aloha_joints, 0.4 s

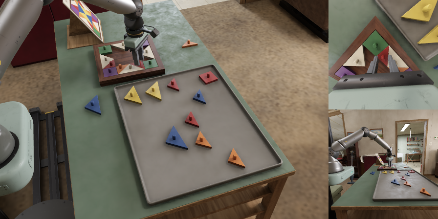R joints -36 51 -5 77 5 53 70, 568 337 53, 0 0 -100, -65 -76 0, 28. Torso joints 484. Base. Camera 395 -687 800, 18 68 -71, 95 -29 -5
[-0.625, 0.886, -0.091, 1.342, 0.085, 0.918, 1.217, 0.25, 0.484, 0.000, 0.000, 0.000]

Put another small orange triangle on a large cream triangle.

[-0.589, 0.822, -0.095, 1.362, 0.081, 0.962, 1.179, 0.25, 0.484, 0.000, 0.000, 0.000]
